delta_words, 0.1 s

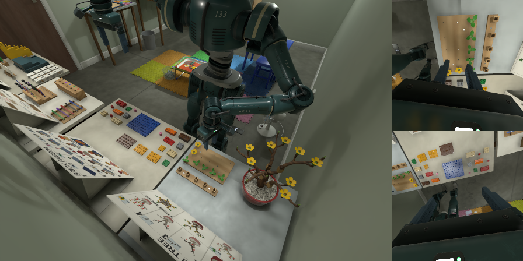R -332 324 741, 0 100 0, -83 0 56, 110. L 65 627 462, 3 100 -2, -75 0 -66, 38. Base. Camera 779, 0 76 65, 100 -1 0

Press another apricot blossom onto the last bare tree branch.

R right 0 L left 38 down 44 away 21 tipaway 1 ccw 1 tipleft 1 B500500500
